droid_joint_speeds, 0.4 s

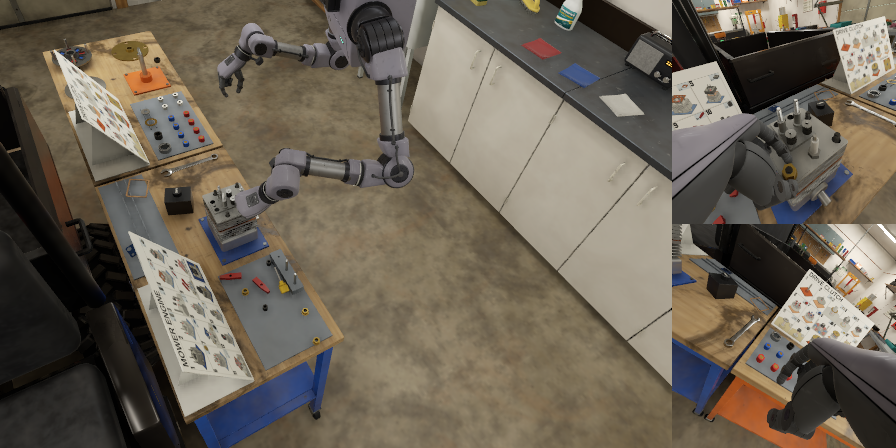R joints -16 5 125 10 -73 -7, 380 -269 158, -1 0 -100, 98 17 -1, 19, tips 15 22 124, 23 71 125, 5 43 74, -11 40 66, -27 37 60. L joints -12 31 116 44 -65 21, 418 309 167, -9 -41 -91, -100 0 10, 10, tips 15 -29 124, 22 -65 126, 5 -44 66, -12 -41 59, -27 -39 54. Torso joints 630. Base. Camera 526 1228 1256, -25 -57 -78, -95 29 9

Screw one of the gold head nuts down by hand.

[0.00, 0.00, 0.00, 0.00, 0.00, 0.00, 0.80, 0.000, 0.000, 0.000, 0.000, 0.000, 0.000, 0.000, 0.000, 0.000, 0.000, 0.000, 0.000, 0.000, 0.000, 0.000, -0.13, -0.27, 0.13, -0.68, 0.03, 0.66, 0.89, 0.000, 0.000, 0.000, 0.000, 0.000, 0.000, 0.000, -0.001, 0.011, 0.001, 0.003, 0.012, 0.001, 0.001, 0.006, 0.000, 0.000, 0.000, 0.000]
